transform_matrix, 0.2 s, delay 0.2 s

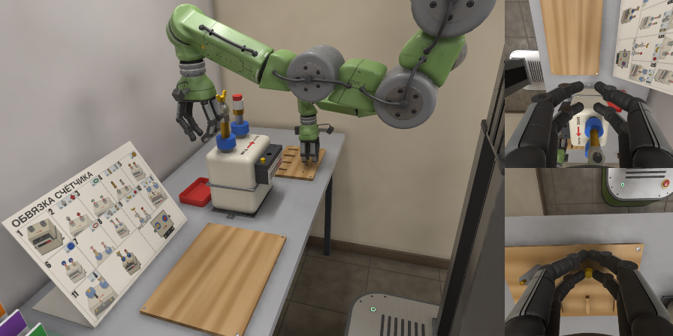R 426 -334 739, -6 0 -100, -1 100 0, 0, tips 18 -7 146, 18 6 146, -18 12 148, -18 -14 147. L 593 152 1031, 0 1 -100, 100 -1 0, 15, tips 19 15 147, 18 -15 146, -18 -15 146, -18 15 147. Base. Camera 147 891 1370, 35 -81 -46, -93 -36 -7
right matrix: -0.998 -0.006 -0.062 0.426 -0.007 1.000 0.001 -0.334 0.062 0.002 -0.998 0.739; gripper: 0.000; thumb: 0.018 -0.007 0.146; index: 0.018 0.006 0.146; middle: -0.018 0.012 0.148; ring: -0.018 -0.014 0.147
left matrix: 0.007 1.000 0.001 0.593 1.000 -0.007 0.007 0.152 0.007 0.001 -1.000 1.031; gripper: 0.015; thumb: 0.019 0.015 0.147; index: 0.018 -0.015 0.146; middle: -0.018 -0.015 0.146; ring: -0.018 0.015 0.147
base: 0.000 0.000 0.000

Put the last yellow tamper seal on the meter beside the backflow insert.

right matrix: -0.998 -0.006 -0.064 0.435 -0.006 1.000 0.000 -0.301 0.064 0.001 -0.998 0.812; thumb: 0.018 -0.005 0.145; index: 0.018 0.002 0.145; middle: -0.018 0.004 0.145; ring: -0.018 -0.006 0.145
left matrix: 0.007 1.000 0.001 0.592 1.000 -0.007 0.007 0.153 0.007 0.001 -1.000 1.031; thumb: 0.019 0.015 0.146; index: 0.018 -0.016 0.146; ring: -0.018 0.015 0.146
